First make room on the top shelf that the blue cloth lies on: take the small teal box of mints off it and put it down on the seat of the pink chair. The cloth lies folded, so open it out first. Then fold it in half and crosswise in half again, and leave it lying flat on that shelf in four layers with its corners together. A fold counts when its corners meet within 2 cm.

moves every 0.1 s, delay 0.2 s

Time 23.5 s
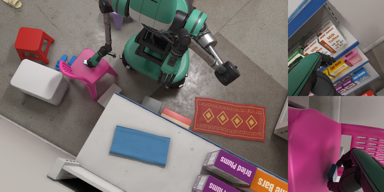C573 R406978458423561518477500403019t515522625i515568625m506545564r490543557l478542552e452872514 L534796368499600500548500588096t515512623i521394624m504394625r487393622l472396602e610800367

R500505500
R500505500
R500504500
R500499500t501510498i502491498l501500500
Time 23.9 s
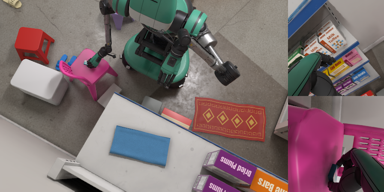C573 R405980458423561519477500403019t514522624i515568625m506545565r490543557l478542552e453873512 L534796368499600500548500588096t515512623i521394624m504394625r487393622l472396602e610800367

R500499501i502490498m500500499r500500499
hold
Rl500500499
Rm500500499
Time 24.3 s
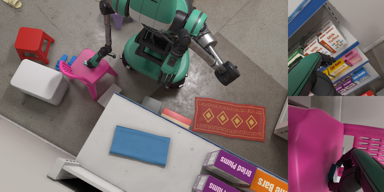C573 R405980458423561519477500403019t514522624i515568625m507545564r490543557l478542552e453873512 L534796368499600500548500588096t515512623i521394624m504394625r487393622l472396602e610800367

R500500500
Rt501508499i501492498
Rt500503500i500497500
Rt500499500i500501500m500500501
Rt500499500
Rt500498500i500502500
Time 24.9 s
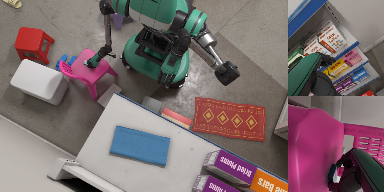C573 R405980458423561519477501403020t514522625i515568626m507545563r490543556l478542551e453873512 L534796368499600500548500588096t515512623i521394624m504394625r487393622l472396602e610800367

Rt500498500i500502500
Rt500495500i500507500m500500501r500500501l500500501
Rt500492500i500513500m500499505r500499502l501498503
Rt501494500i501513499m500499507r500498506l501498505
Rt501497500i501511499m500499507r500499504l500499503
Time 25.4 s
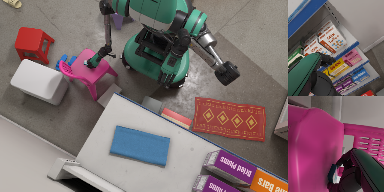C573 R405980458423561519477501403026t514518625i515573626m507545564r490543557l478542551e453873512 L534796368499600500548500588096t515512623i521394624m504394625r487393622l472396602e610800367

Rm500500505l501498503
Ri500503500m500500503r500498503l500499504
Ri499500500m500500502r500498504
Ri500498500
